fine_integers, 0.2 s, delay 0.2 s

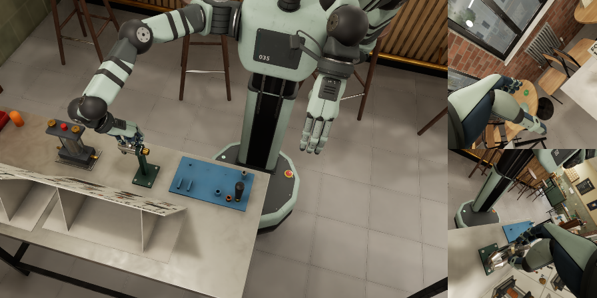R 462 -377 187, 0 1 -100, -44 90 1, 31, tips 13 18 104, 21 61 106, 4 62 106, -9 36 47. L 551 112 552, 0 0 -100, -100 0 0, 81, tips 13 10 103, 18 -89 104, 3 -89 105, -11 -90 102. Base. Camera 1042 43 1126, -56 -12 -82, -27 96 4
46169,-37723,18709,7024,-30620,-101,3089,1264,1791,10437,2064,6098,10574,448,6181,10606,-911,3618,4671,55109,11225,55173,22213,-22214,-49,8060,1260,1028,10332,1775,-8900,10427,337,-8949,10526,-1057,-9013,10209,0,0,0

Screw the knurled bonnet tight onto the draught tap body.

46288,-37701,18565,14151,-28142,39,4264,1260,1065,10436,1968,6854,10579,440,6879,10524,-911,3518,4971,55127,11232,55168,22207,-22207,-55,8060,1260,1029,10332,1775,-8899,10427,337,-8949,10526,-1057,-9013,10209,-23,-9,0
